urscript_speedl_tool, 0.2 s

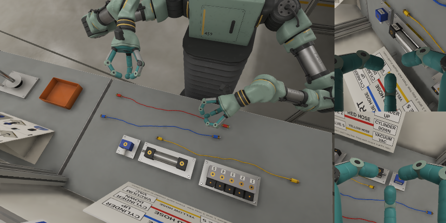R -192 471 346, -9 51 -86, -91 31 28, 30, tips 0 -27 134, 18 10 131, -18 10 131. L 70 667 274, -83 52 -20, 41 81 42, 26, tips 0 26 133, 16 -9 129, -16 -9 129. Base. Camera 883, -10 90 42, 99 11 0

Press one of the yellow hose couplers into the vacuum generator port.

speedl(in_tool([-0.039, -0.003, 0.038, -0.15, -0.19, -0.01]), a=5) # right
rq_move(200) # right
set_thumb([0.000, 0.031, -0.008]) # right
set_index([0.013, 0.008, 0.009]) # right
set_middle([-0.013, 0.008, 0.009]) # right
speedl(in_tool([0.006, 0.034, 0.026, -0.29, 0.04, 0.65]), a=5) # left
rq_move(199) # left
set_thumb([0.000, -0.009, 0.002]) # left
set_index([0.028, -0.016, 0.018]) # left
set_middle([-0.029, -0.019, 0.022]) # left
set_base([0.000, 0.000, 0.00])
